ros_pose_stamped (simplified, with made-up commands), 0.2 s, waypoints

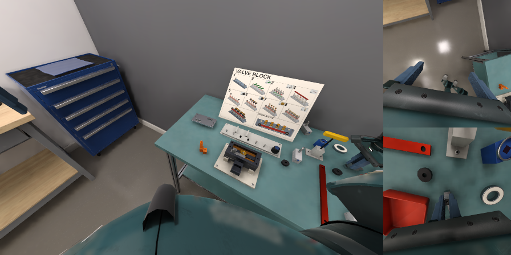R 261 -754 884, 0 0 -100, 93 -38 0, 11. L 403 400 1210, 24 8 -97, 34 -94 0, 110. Base. Head -10 45. Camera 110 -15 1392, 70 -12 -71, -17 -98 0
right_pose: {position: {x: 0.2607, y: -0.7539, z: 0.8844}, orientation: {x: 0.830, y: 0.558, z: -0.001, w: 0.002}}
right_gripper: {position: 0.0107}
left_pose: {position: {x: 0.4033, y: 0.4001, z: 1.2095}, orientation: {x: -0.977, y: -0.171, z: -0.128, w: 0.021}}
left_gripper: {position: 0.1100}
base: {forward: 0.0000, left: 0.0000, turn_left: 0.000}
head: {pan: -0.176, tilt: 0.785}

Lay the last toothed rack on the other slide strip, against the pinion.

right_pose: {position: {x: 0.2607, y: -0.7538, z: 0.9105}, orientation: {x: 0.829, y: 0.560, z: 0.000, w: 0.002}}
right_gripper: {position: 0.0000}
left_pose: {position: {x: 0.4039, y: 0.3997, z: 1.2099}, orientation: {x: -0.977, y: -0.171, z: -0.128, w: 0.021}}
base: {forward: -0.0002, left: -0.0006, turn_left: 0.000}
